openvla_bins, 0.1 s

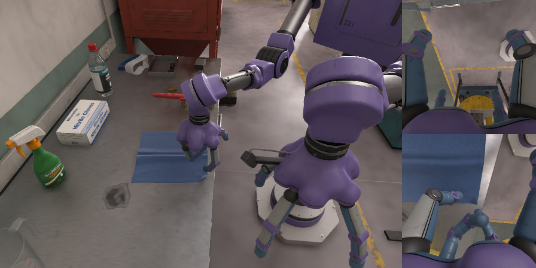R -7 91 847, -1 74 67, 73 46 -50, 45, tips 0 -32 179, 140 0 160, 0 32 179, 26 0 113. L 195 158 498, 6 77 64, -58 -49 65, 195, tips 0 110 179, 110 0 179, 0 -110 179, -110 0 179. Camera 702, 1 -74 -67

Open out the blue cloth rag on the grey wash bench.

130 133 129 128 128 128 58 128 128 128 128 128 128 128 128 128 128 128 128 128 128 128 128 128 128 255 128 128 128 128 128 128 128 128 128 128 128 128
